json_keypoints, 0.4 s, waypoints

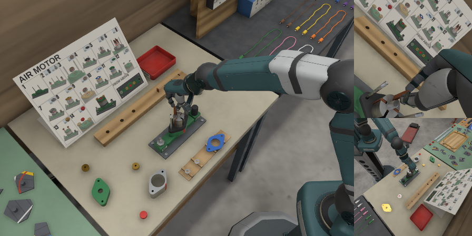R 498 -388 150, -2 1 -100, 73 -68 -2, 0, tips 16 37 125, 16 58 126, 6 45 65. Base. Camera 514 238 964, -2 -58 -82, -100 3 0
{"arm": {"points": [499.8, -389.1, 270.4, 490.2, -380.8, 150.6, 504.9, -394.4, 150.2], "thumb": [15.8, 37.1, 125.3], "index": [16.2, 58.2, 126.2], "middle": [6.4, 44.8, 64.5]}, "base": [0.0, 0.0, 0.000]}

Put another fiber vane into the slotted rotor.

{"arm": {"points": [499.8, -388.8, 266.7, 490.2, -380.5, 147.0, 504.9, -394.1, 146.5], "thumb": [16.5, 47.0, 122.3], "index": [17.7, 48.3, 123.0], "middle": [6.4, 44.8, 64.3]}}
